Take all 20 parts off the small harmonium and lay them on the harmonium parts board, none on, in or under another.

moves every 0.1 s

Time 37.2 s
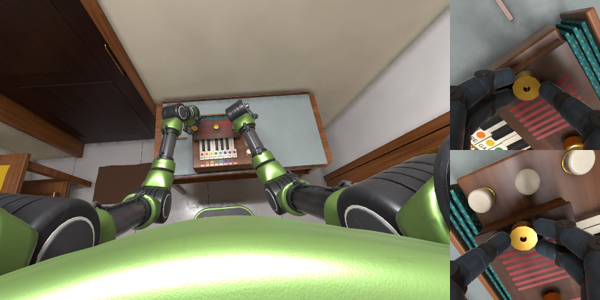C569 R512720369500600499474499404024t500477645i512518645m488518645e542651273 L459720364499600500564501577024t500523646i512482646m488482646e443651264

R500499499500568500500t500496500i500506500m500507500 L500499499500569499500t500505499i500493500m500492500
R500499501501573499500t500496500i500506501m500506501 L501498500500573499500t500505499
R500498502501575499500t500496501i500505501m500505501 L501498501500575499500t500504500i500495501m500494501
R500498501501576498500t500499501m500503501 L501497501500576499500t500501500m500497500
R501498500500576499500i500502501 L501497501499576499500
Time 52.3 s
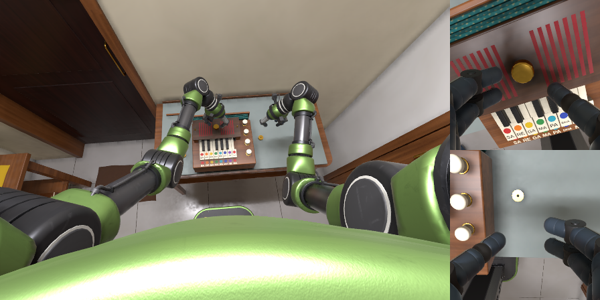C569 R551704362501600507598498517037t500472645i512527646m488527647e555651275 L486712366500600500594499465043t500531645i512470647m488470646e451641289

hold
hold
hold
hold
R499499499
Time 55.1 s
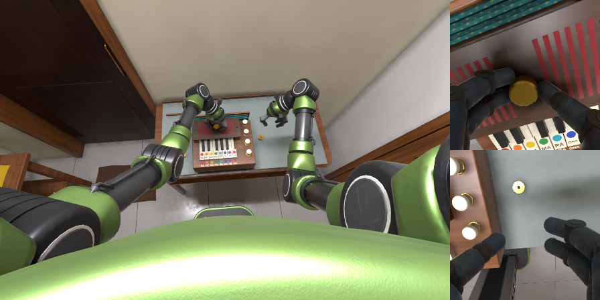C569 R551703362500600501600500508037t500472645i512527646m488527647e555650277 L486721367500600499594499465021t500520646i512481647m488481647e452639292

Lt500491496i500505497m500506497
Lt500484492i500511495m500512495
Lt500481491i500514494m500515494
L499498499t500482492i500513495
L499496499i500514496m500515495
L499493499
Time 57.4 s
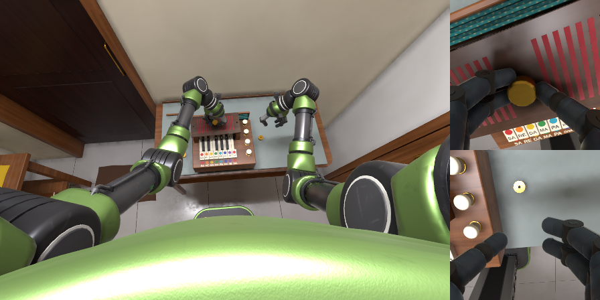C569 R550703361500600501600500508033t500474645i512525646m488524647e555650276 L485712367500600499594499466018t500517644i512483646m488482646e451641289

R463465485t500504500i500495500m500495500 L471499504500482500500
R451462482499500499500t500504500m500495500 L465497505500478500500
R442465480498500498500t500504500i500496500 L461498505500475500500
R437474480498500497500t500502500i500499500 L460499505501474500500
R434484482497500497500t500506499i500495499m500495499 L459500506501474500500
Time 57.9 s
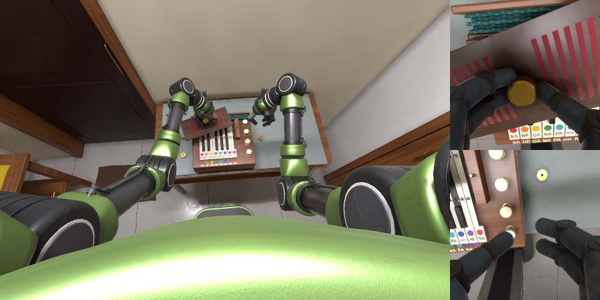C569 R532689355502600500600498508021t500480645i512518646m488518647e551651272 L472712369501600499600499495018t500517644i512483646m488482646e446643285

R431494484497500496500t500501500i500499500m500498500 L458500505501474500500
R429500486497500496500t500506498i500495498m500495498 L459499506500474500500
R432504487497500496500t500499501i500501501m500502501 L461499505500474500500
R439506488498500496500t500498501m500503501 L462499505500474501500
R453505490i500502501 L463498506500474501500
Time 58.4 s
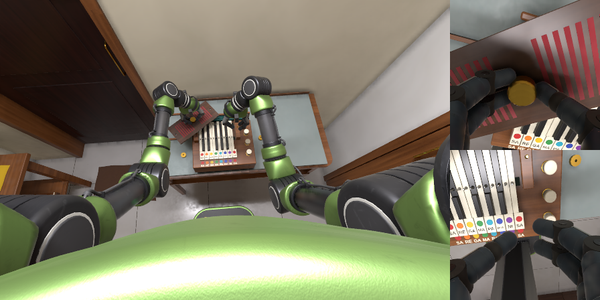C569 R507689350508600495599492509016t500483645i512517646m488516647e545651273 L457712372501600500596499529018t500517644i512483646m488482646e441646280

R471503493m500502500 L464498508500474501500
L466498510500474500500
R496500498500500500500 L469497512501474500500
L471497512501474500500
L472497513501474501500
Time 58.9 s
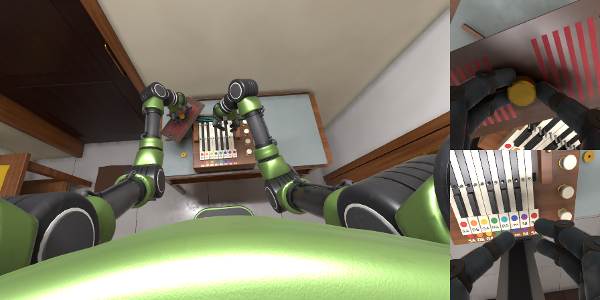C569 R499690349510599495599491509019t500481645i512517647m488518647e543651274 L444712376501600500580499560018t500517644i512483646m488482646e438646279

L472498513500474501500
L472499514500474501500
L472500514500474500500
L472500514501474500500
L474499514501475500500
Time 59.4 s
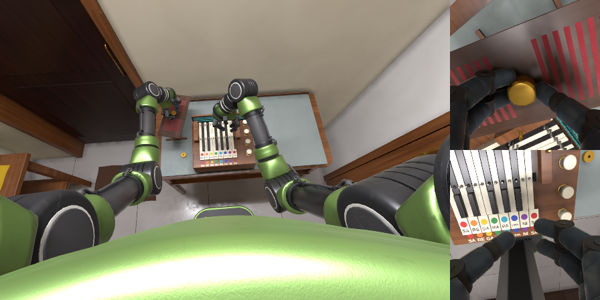C569 R499690349510599495599491509019t500481645i512517647m488518647e543651274 L434712381501600499557500582018t500517644i512483646m488482646e436645281

L478499512501478501500
L485499509500483501500
L491499505
hold
hold
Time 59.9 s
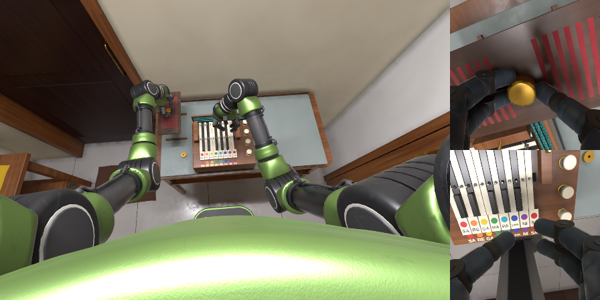C569 R499690348510599495599491509019t500481645i512517647m488518647e543651274 L427712385500600500535500594018t500517644i512483646m488482646e435644284

hold
hold
hold
L501498499
R501500498 L502498499
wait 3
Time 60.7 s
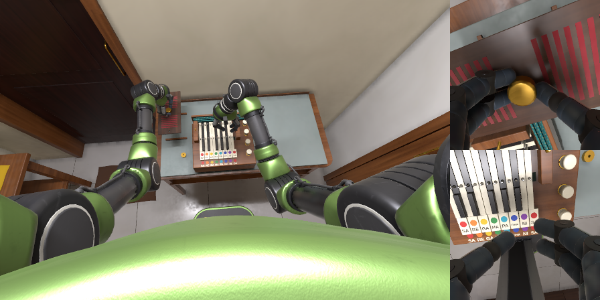C569 R500690348510599495599491509019t500481645i512517647m488518647e543651273 L427712385500600500535500594018t500517644i512483646m488482646e435644284

hold
R501501499 L501500499
R501506499e500506502 L500505499e500506501
R501514499e499514502 L500512499t500484494i500515494m500517493e500514501
R501523499e500522502 L500521499e500522501
R500530499e500527501 L501529499e500526502
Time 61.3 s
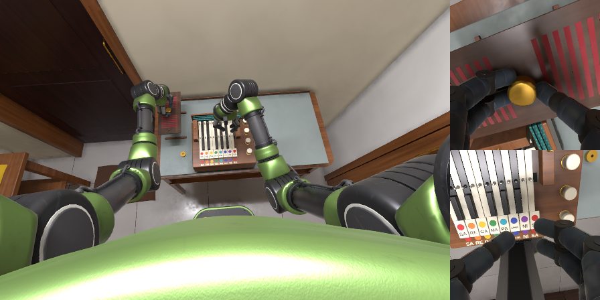C569 R500690348510599495599491509019t500481645i512517647m488518647e543651274 L427712385500600500535500594018t500517644i512483646m488482646e435644284

R500532499e500529501 L501532499e500528502
R500533499e500529501 L501532499e500529502
R501531499e500529501 L501530499e500529502
R501529498e500529502 L500528499e500529502
R501529498e500529502 L500528499e500529502
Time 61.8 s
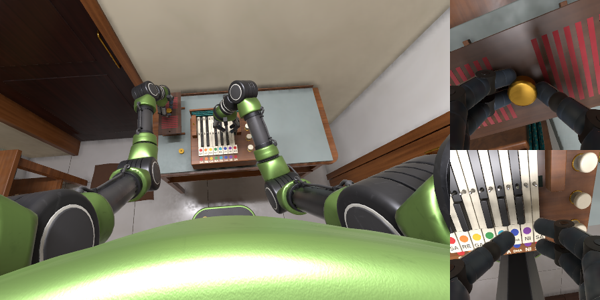C569 R500692348510599495599491509019t500481645i512517647m488518647e543651273 L427714385500600500535500594018t500518644i512483646m488482646e435644284

R500529499e500529502 L500528499e500529502
R500529499e499529502 L501528499e500529501
R500529499e499529502 L501528499e500529501
R501527499e499529502 L501527499e500529501
R501523499e499529503 L500522499e500529500
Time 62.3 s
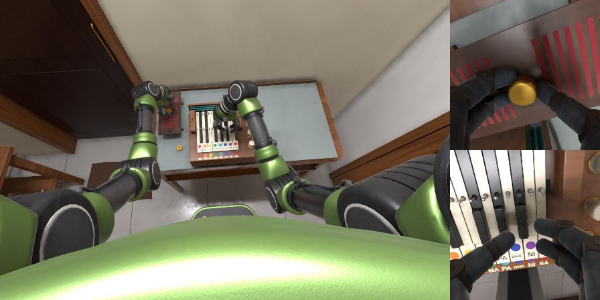C569 R500691348510599495599491509019t500481645i512517647m488518647e543650273 L427713385500600500535500594018t500518644i512483646m488482646e435643284

R501515499e499521503 L500514499e500522500
hold
hold
hold
L501500498
hold
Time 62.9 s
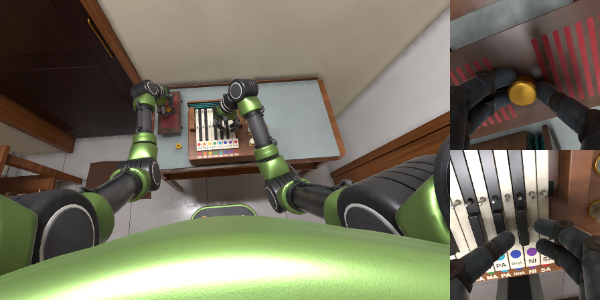C569 R500690348510599495599491509019t500481645i512517647m488518647e543651274 L427712385500600500535500594018t500518644i512483646m488482646e435644284

hold
hold
L501504500
L501508500
L501511500
L500511499
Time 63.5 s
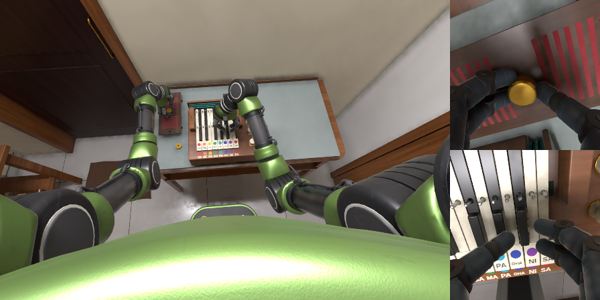C569 R500690348510599495599491509019t500481645i512517647m488518647e543651274 L427715385500600500535500594018t500518644i512483646m488482646e435644284

hold
hold
hold
hold
L501500499t500488496i500511496m500513495
Lt500496499i500504499m500504499
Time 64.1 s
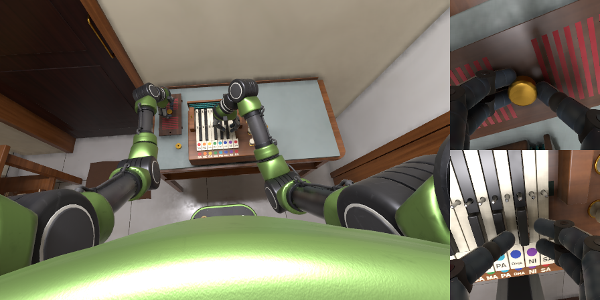C569 R500690348510599495599491509019t500481645i512517647m488518647e543651274 L427716385500600500535500594018t500518645i512483646m488482646e435643285

Lt500501500i500499500m500499500
Lt500502500i500498500m500498500
Lt500503500i500497500m500497500
Lt500504500i500496500m500496500
Lt500512500i500487500m500487500
Lt500520500i500480500m500480500
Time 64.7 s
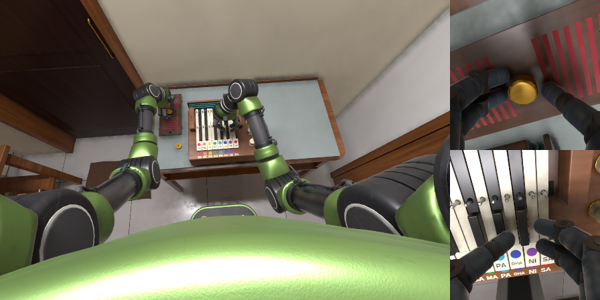C569 R500690348510599495599491509019t500481645i512517647m488518647e543651274 L427716385500600500535500594038t500528645i512473646m488472646e435643285

Lt500525500i500474500m500475500
Lt500527500i500472500m500473500
Lt500525500i500474500m500472500
Lt500524501i500477501m500474500
Lt500515501
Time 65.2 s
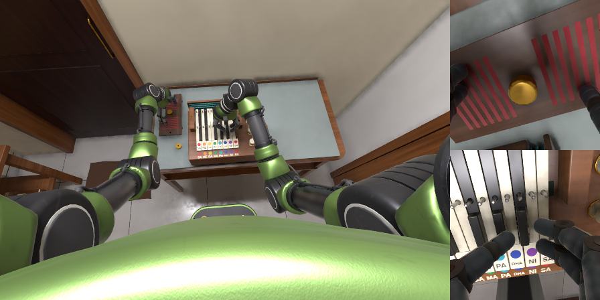C569 R500690348510599495599491509019t500481645i512517647m488518647e543651274 L427716385500600500535500594118t500568646i512433648m488431647e435643285

Lt500511499i500489499m500491499
hold
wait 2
L500498499
L500496499
L500490499
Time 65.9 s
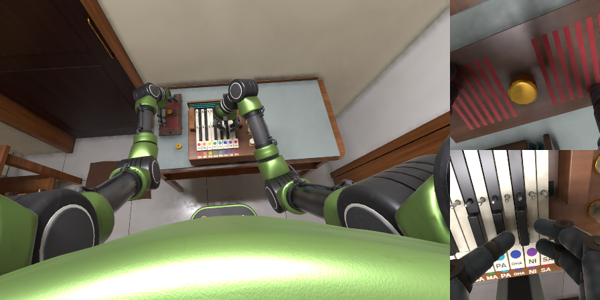C569 R500690348510599495599491509019t500481645i512517647m488518647e543651274 L427716385500600500535500594126t500575645i512426646m488426646e435643285

L499483499
L500470496500503500500
L501457492500508500500
L503442484501516500500
L506433475502523501500
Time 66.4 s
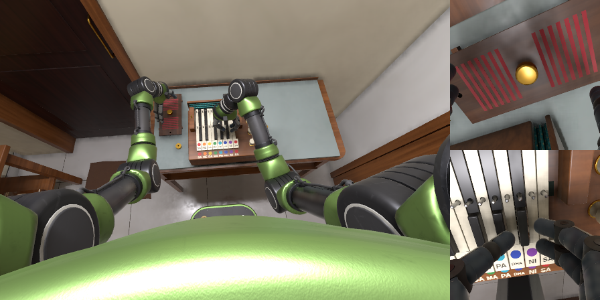C569 R500690348510599495599491509019t500481645i512517647m488518647e543651274 L427707384500600500539500592126t500575645i512426646m488426646e435645282

L511438458506530504500
L516450442510535507500
L520469427514538509500
L522481418517538511500
L522488414518538511500
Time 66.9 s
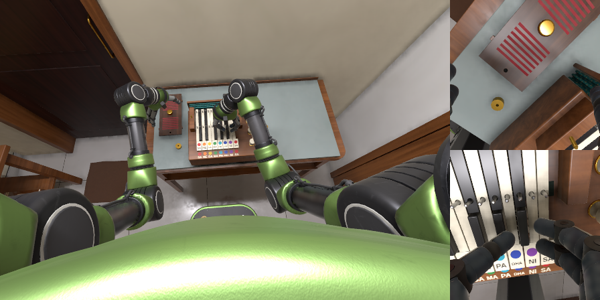C569 R500690348510599495599491509019t500481645i512517647m488518647e543651274 L432687363494599515576495565126t500575645i512426646m488426646e438652260

L522489413519538512500
L526491415520538512500
L533494419522536512500
L547498433523532512500
L560501450524527512500
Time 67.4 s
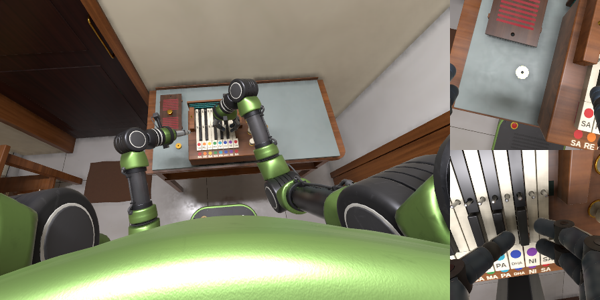C569 R500690349510599495599491509019t500481645i512517647m488518647e543651274 L441684335493590542597497524126t500575645i512426646m488426646e446651221

L571505472524520511500
L576509488523514510500
L577514500521510508500
L575517507520507506500
L562518516515506503500
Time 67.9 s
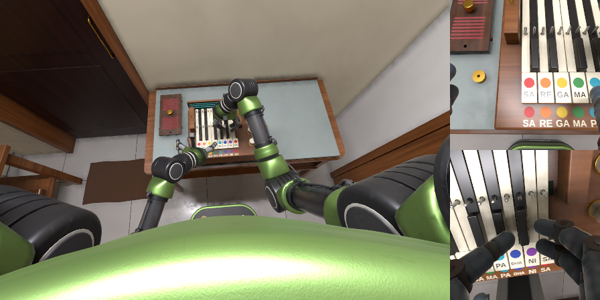C569 R500690349510599495599491509019t500481645i512517647m488518647e542651275 L468687328492573568600508502126t500575645i512426646m488426646e429646208

L546517522510504501500
L527512520
L514507512
hold
hold
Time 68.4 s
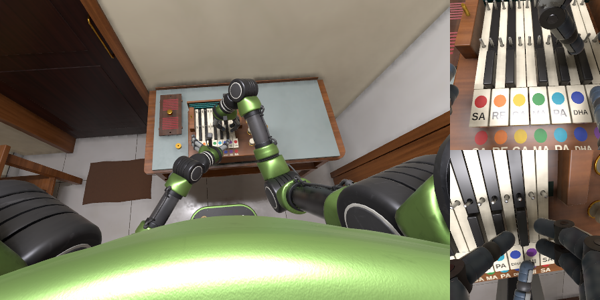C569 R499690349510599495599491509019t500481645i512517647m488518647e542651274 L482692335494565576599511499126t500575645i512426646m488426646e427649216

hold
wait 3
L500500500
hold
hold
hold
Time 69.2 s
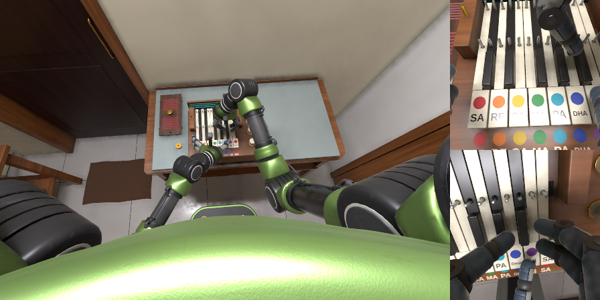C569 R500690349510599495599491509019t500481645i512517647m488518647e543651274 L482692335494565576599510499126t500575645i512426646m488426646e428649217

L500507503
L499513507
L499514511
L499509512
L499504509
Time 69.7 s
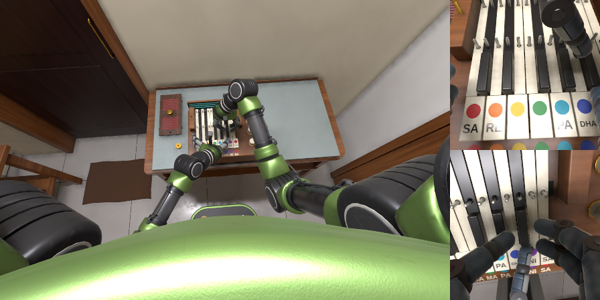C569 R500690349510599495599491509019t500481645i512517647m488518647e543651275 L482695339494565576599510499126t500576645i512426646m488426646e430650219

hold
L499499502t500499501
L500496501
L500493501t500498501
L499491501t500497501
